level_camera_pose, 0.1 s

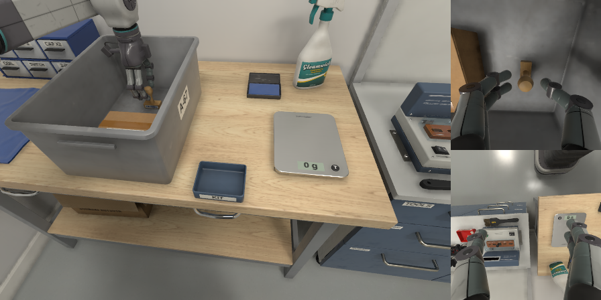R 405 155 211, 0 100 0, -99 0 13, 126, tips 0 -75 146, 12 74 147, -12 74 147. L -247 382 575, 0 100 0, 13 0 99, 47, tips 0 33 145, 12 -31 146, -12 -31 146. Camera 452, -3 76 65, 100 4 0
R601539303500600500401500513126t500500500i500500500m500500500 L438596394500600500513500599047t500500500i500500500m500500500

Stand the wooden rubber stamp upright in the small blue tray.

L438596394500600500513500599048
